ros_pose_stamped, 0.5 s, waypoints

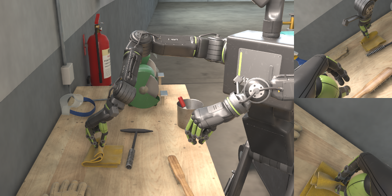R 594 -343 61, 1 0 -100, 63 -77 0, 3, tips 14 33 126, 24 50 126, 7 52 126, -10 43 56, -22 41 51. L 497 25 182, 5 -23 -97, -69 70 -20, 6, tips 15 -36 125, 24 -57 125, 6 -57 125, -10 -40 66, -22 -39 60. Camera 1171 486 648, -66 -65 -38, -70 71 -2
right_pose: {position: {x: 0.5938, y: -0.3434, z: 0.0614}, orientation: {x: 0.942, y: 0.337, z: 0.003, w: 0.001}}
right_gripper: {position: 0.0032}
right_thumb: {thumb_x: 0.0144, thumb_y: 0.0327, thumb_z: 0.1256}
right_index: {index_x: 0.0244, index_y: 0.0498, index_z: 0.1256}
right_middle: {middle_x: 0.0065, middle_y: 0.0519, middle_z: 0.1260}
right_ring: {ring_x: -0.0099, ring_y: 0.0426, ring_z: 0.0561}
right_little: {little_x: -0.0217, little_y: 0.0415, little_z: 0.0507}
left_pose: {position: {x: 0.4972, y: 0.0251, z: 0.1824}, orientation: {x: 0.372, y: -0.921, z: 0.117, w: 0.021}}
left_gripper: {position: 0.0059}
left_thumb: {thumb_x: 0.0148, thumb_y: -0.0363, thumb_z: 0.1247}
left_index: {index_x: 0.0236, index_y: -0.0575, index_z: 0.1250}
left_middle: {middle_x: 0.0061, middle_y: -0.0570, middle_z: 0.1252}
left_ring: {ring_x: -0.0101, ring_y: -0.0398, ring_z: 0.0659}
left_little: {little_x: -0.0215, little_y: -0.0389, little_z: 0.0597}

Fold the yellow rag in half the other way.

right_pose: {position: {x: 0.5821, y: -0.3297, z: 0.0445}, orientation: {x: 0.940, y: 0.341, z: 0.000, w: 0.005}}
right_gripper: {position: 0.0000}
right_thumb: {thumb_x: 0.0165, thumb_y: 0.0520, thumb_z: 0.1198}
right_index: {index_x: 0.0212, index_y: 0.0418, index_z: 0.1226}
right_middle: {middle_x: 0.0057, middle_y: 0.0441, middle_z: 0.1222}
right_ring: {ring_x: -0.0100, ring_y: 0.0427, ring_z: 0.0560}
right_little: {little_x: -0.0214, little_y: 0.0415, little_z: 0.0506}
left_pose: {position: {x: 0.4968, y: 0.0251, z: 0.1826}, orientation: {x: 0.374, y: -0.920, z: 0.117, w: 0.021}}
left_gripper: {position: 0.0060}
left_thumb: {thumb_x: 0.0146, thumb_y: -0.0359, thumb_z: 0.1244}
left_middle: {middle_x: 0.0062, middle_y: -0.0577, middle_z: 0.1255}
left_little: {little_x: -0.0213, little_y: -0.0388, little_z: 0.0597}
